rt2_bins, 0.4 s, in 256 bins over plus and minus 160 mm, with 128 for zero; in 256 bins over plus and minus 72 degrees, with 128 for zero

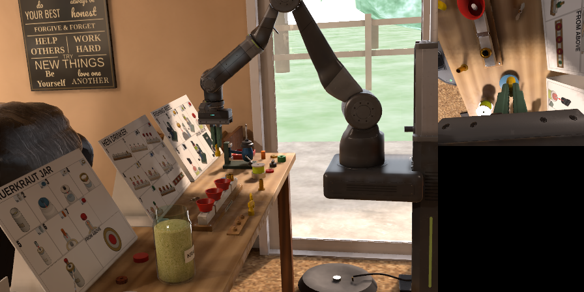R 549 35 960, 0 -1 -100, 100 0 0, 6. Base. Camera -114 1857 1409, 33 -92 -23, -94 -32 -7

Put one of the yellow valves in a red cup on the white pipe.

0 99 198 124 128 128 153 255 128 128 128
